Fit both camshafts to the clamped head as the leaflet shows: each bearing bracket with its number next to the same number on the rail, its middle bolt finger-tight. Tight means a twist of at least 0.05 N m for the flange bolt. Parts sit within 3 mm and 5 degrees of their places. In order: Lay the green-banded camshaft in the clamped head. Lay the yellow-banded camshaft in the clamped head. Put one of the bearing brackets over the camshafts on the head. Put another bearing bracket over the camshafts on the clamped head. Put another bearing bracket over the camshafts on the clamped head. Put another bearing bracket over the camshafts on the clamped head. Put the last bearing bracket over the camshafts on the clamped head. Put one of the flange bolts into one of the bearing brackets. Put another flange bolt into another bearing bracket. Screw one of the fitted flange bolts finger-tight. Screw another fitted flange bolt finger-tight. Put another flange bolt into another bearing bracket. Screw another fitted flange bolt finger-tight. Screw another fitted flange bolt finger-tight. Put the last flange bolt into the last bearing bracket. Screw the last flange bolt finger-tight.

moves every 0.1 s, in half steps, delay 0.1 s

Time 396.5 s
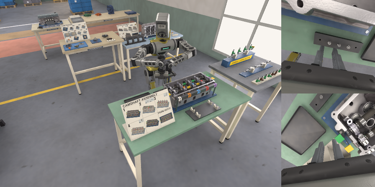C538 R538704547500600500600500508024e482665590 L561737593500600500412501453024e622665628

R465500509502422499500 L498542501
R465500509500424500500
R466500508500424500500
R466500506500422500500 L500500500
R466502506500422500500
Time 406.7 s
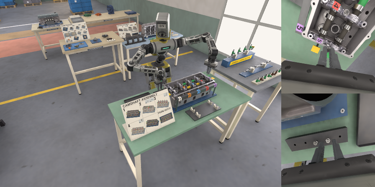C538 R543745584500600500412500452024e472681596 L661703590500600500434500575009e666638661

R500518500 L500508500
R498514501 L500508500
R498510501 L500506500
L500506500
R500502500
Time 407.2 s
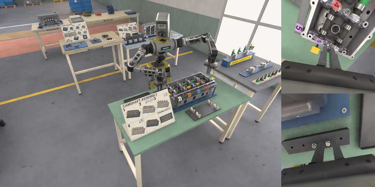C538 R543749584500600500412500452024e472682597 L661704590500600500434500575009e666639661

hold
hold
R500500500500500500476 L498504501500482500500
R500496500 L496508502500466500500
R501482497 L496512502500462500500
R501466497 L498514501500462500500
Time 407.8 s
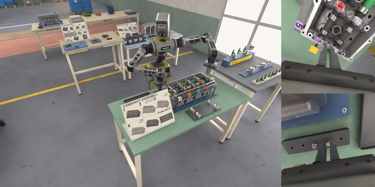C538 R543748584500600500412500452009e472682596 L661706590500600500423500564009e666639661

R501456497 L500514500500462500500
R503450497501500502500 L501514502500466500500
R507430495501498502500 L501512502500478500500
R511408495500494500500 L500510500
R514392492500494500500 L500506500
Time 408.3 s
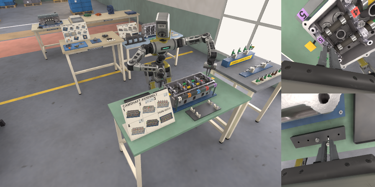C538 R543735583500600500412500452009e472677595 L661709590500600500409500541009e666639661

R519386488501494502500 L500510500
R531386480501492502500
R545394474500492500500
R565422459500492500500e570452476
R582450448500492500500e585448479
